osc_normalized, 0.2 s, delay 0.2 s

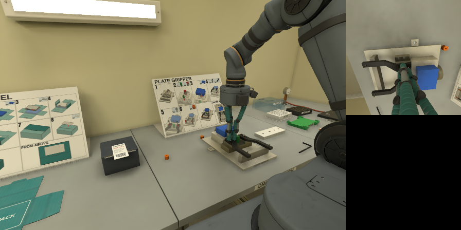R 434 -181 917, -1 -1 -100, 75 66 -1, 8. Base. Camera -21 238 1222, 88 -34 -34, -38 -93 -4

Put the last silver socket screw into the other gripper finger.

[0.000, 0.000, 0.000, -0.001, 0.000, -0.706, 1.00, 0.000, 0.000, 0.000]
